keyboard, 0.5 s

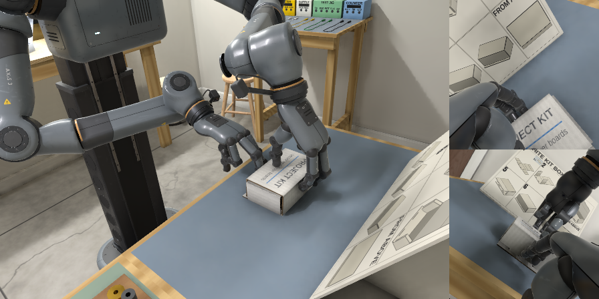R 6 409 588, 23 95 -22, 69 -32 -65, 94, tips 16 -9 123, 29 102 125, 6 102 125, -13 40 67. L 92 363 505, -22 95 21, -70 -30 65, 50, tips 17 -19 123, 27 -85 125, 6 -85 124, -13 -42 59. Base. Camera 418, -4 52 85, 100 8 0

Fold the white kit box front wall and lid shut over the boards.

R> a1 f2 w1 z2 middle 0 1 0 L> f2 k2 l2 x15 thumb 0 -4 0 index -1 1 0 middle 0 1 0 ring 0 -1 -3
